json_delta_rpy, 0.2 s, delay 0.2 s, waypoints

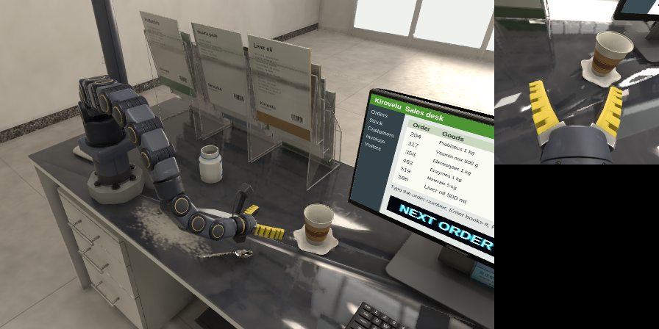R 503 124 71, 24 90 -35, 97 -25 1, 75. Camera 907 -433 707, -54 63 -56, 76 65 0

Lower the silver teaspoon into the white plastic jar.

{"arm": {"position": {"x": -36.6, "y": -30.4, "z": 7.3}, "rotation": {"roll": -12.0, "pitch": 3.1, "yaw": 25.6}, "grip": 0.79}}
